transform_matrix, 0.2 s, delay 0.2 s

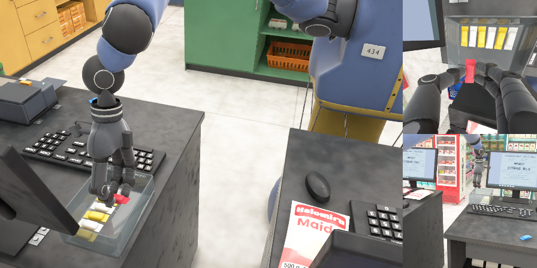R 882 -621 126, 23 6 -97, -97 1 -23, 18, tips 0 -20 176, 15 20 178, -15 20 178. Camera 1312 -305 676, -77 -22 -60, -29 96 2
matrix: 0.007 -0.974 0.227 0.882 -0.998 0.007 0.061 -0.621 -0.061 -0.227 -0.972 0.126; gripper: 0.018; thumb: 0.000 -0.020 0.176; index: 0.015 0.020 0.178; middle: -0.015 0.020 0.178

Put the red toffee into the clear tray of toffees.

matrix: 0.010 -0.970 0.242 0.889 -0.998 0.006 0.065 -0.618 -0.064 -0.242 -0.968 0.126; gripper: 0.003; thumb: 0.000 -0.013 0.174; index: 0.015 0.015 0.176; middle: -0.015 0.015 0.176
